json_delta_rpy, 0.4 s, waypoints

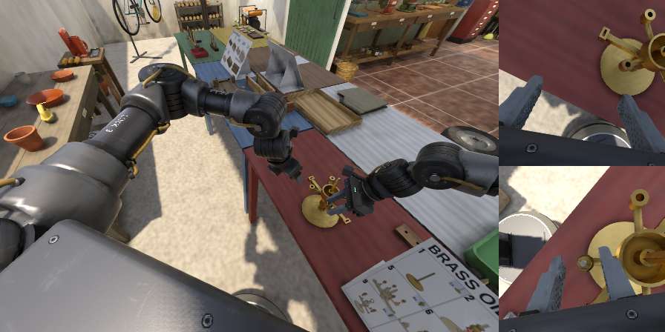R 500 -115 158, -6 49 -87, 99 11 -1, 38. L 548 46 213, 42 -25 -87, -51 -86 0, 84. Base. Camera 124 28 699, 62 24 -75, 36 -93 0

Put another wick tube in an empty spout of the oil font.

{"right": {"position": {"x": 2.2, "y": -51.2, "z": 24.7}, "rotation": {"roll": -1.5, "pitch": -0.2, "yaw": -2.7}}, "left": {"position": {"x": -0.2, "y": -0.2, "z": 0.1}}}
